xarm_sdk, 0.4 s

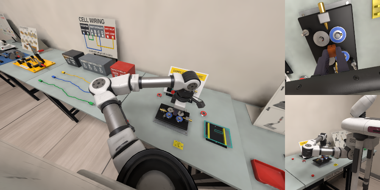R 601 -71 87, 0 0 -100, -99 15 0, 17. Base. Camera 247 23 552, 66 20 -72, 29 -96 0
arm.set_servo_cartesian([600.9, -70.9, 86.6, 180.0, 0.0, -98.6])
arm.set_gripper_position(129)
base.move(0.0, 0.0, 0.0)

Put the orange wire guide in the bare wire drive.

arm.set_servo_cartesian([600.7, -71.3, 77.2, 180.0, 0.0, -98.6])
arm.set_gripper_position(0)
base.move(-0.1, 0.0, 0.0)
